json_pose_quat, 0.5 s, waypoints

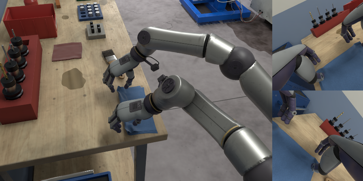R 675 -444 940, 11 -7 -99, 88 46 7, 39, tips 16 24 137, 25 79 138, 6 79 138, -14 79 134. L 604 -273 941, 14 -16 -98, -96 -26 -9, 39, tips 17 -24 137, 25 -79 138, 5 -79 138, -14 -79 134. Camera 475 243 1607, 14 -71 -69, -98 -20 1
{"right": {"position": [0.675, -0.444, 0.940], "rotation": [0.067, 0.519, 0.852, 0.000], "gripper": 0.039, "thumb": [0.016, 0.024, 0.137], "index": [0.025, 0.079, 0.138], "middle": [0.006, 0.079, 0.138], "ring": [-0.014, 0.079, 0.134]}, "left": {"position": [0.604, -0.273, 0.941], "rotation": [0.020, 0.787, -0.608, 0.102], "gripper": 0.039, "thumb": [0.017, -0.024, 0.137], "index": [0.025, -0.079, 0.138], "middle": [0.005, -0.079, 0.138], "ring": [-0.014, -0.079, 0.134]}}

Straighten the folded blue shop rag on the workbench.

{"right": {"position": [0.664, -0.451, 0.974], "rotation": [0.088, 0.519, 0.849, 0.039], "gripper": 0.038, "middle": [0.005, 0.080, 0.138], "ring": [-0.015, 0.079, 0.134]}, "left": {"position": [0.592, -0.280, 0.976], "rotation": [-0.015, 0.781, -0.610, 0.131], "gripper": 0.038, "index": [0.025, -0.078, 0.138], "middle": [0.005, -0.080, 0.137], "ring": [-0.015, -0.080, 0.133]}}
